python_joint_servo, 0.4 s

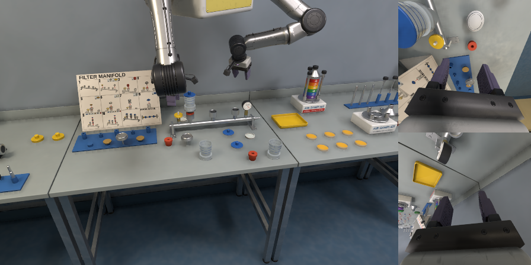R joints -57 23 -38 136 -42 -92 123, -10 -209 280, 9 -41 -91, 98 21 0, 53. L joints -37 22 -33 129 -5 -88 74, 97 152 225, 0 0 -100, -58 82 0, 58. Torso joints 683. Base. Camera -786 846 732, 61 -59 -52, -70 -71 -1
right.servo_j([-1.002, 0.400, -0.666, 2.366, -0.739, -1.605, 2.154])
right.gripper.move(0.053)
left.servo_j([-0.647, 0.378, -0.580, 2.260, -0.088, -1.532, 1.296])
left.gripper.move(0.058)
torso.move(0.683)
base.move(0.000, 0.000, 0.000)

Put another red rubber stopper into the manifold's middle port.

left.servo_j([-0.648, 0.447, -0.522, 2.083, -0.006, -1.317, 1.292])
